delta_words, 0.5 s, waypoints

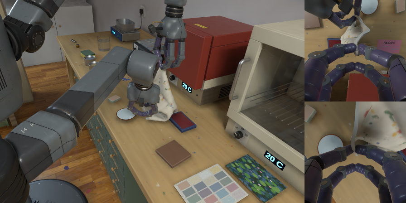R -11 494 680, 0 89 45, 99 5 -10, 0, tips 22 -10 174, 22 8 172, -22 6 172, -22 -7 172. L 71 335 749, -5 100 -2, -50 0 87, 0, tips 21 12 174, 22 -7 172, -22 -7 171, -22 6 171. Camera 568, 3 56 83, 100 -5 0

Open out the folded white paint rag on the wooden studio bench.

R left 39 up 58 near 12 tipnear 8 cw 17 tipleft 6t500523488i500468481m500469482r500531481 L left 1 up 5 away 3 tipaway 0t501477487i500530481m500529483r500471483
